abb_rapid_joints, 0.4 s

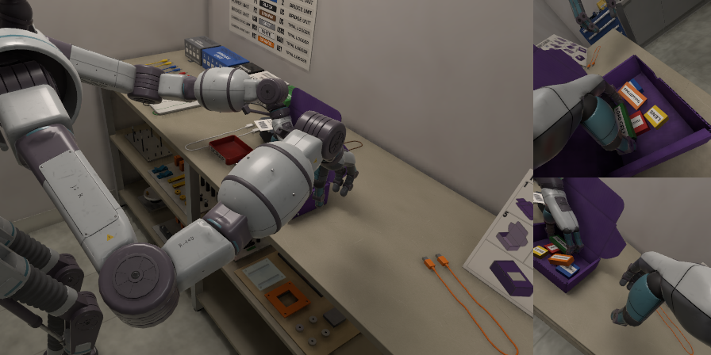R joints 27 69 10 107 72 -71 2, 635 -550 1031, 1 0 -100, 98 21 1, 60, tips 22 18 153, 29 98 155, 6 98 155. L joints 83 3 -63 71 74 -69 -35, 728 -261 898, 0 0 -100, 0 100 0, 81, tips 22 -4 154, 30 -105 155, 6 -106 154. Torso joints 480. Base. Camera -47 -1167 1697, 50 65 -57, 81 -58 6
T_ROB_R: MoveAbsJ [26.8,69.0,9.6,107.3,72.2,-71.1,1.7], vmax, fine, tool0;
T_ROB_R: g_MoveTo 59.8;
T_ROB_R: Set_thumb [21.5,18.1,153.3];
T_ROB_R: Set_index [29.4,98.0,154.9];
T_ROB_R: Set_middle [5.7,98.5,155.0];
T_ROB_L: MoveAbsJ [83.2,3.1,-63.2,70.6,73.6,-69.4,-35.0], vmax, fine, tool0;
T_ROB_L: g_MoveTo 81.4;
T_ROB_L: Set_thumb [21.7,-4.1,153.7];
T_ROB_L: Set_index [30.0,-105.5,155.0];
T_ROB_L: Set_middle [5.8,-106.5,154.3];
Set_torso [479.8];
Set_base [0.0,0.0,0.0];

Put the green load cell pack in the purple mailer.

T_ROB_R: Set_thumb [21.5,17.7,153.3];
T_ROB_R: Set_index [29.4,97.4,154.9];
T_ROB_R: Set_middle [5.6,98.3,154.9];
T_ROB_L: g_MoveTo 84.4;
T_ROB_L: Set_thumb [21.6,-2.1,153.6];
T_ROB_L: Set_index [30.0,-107.4,155.0];
T_ROB_L: Set_middle [5.8,-107.5,154.3];
Set_base [-0.1,-0.1,0.0];
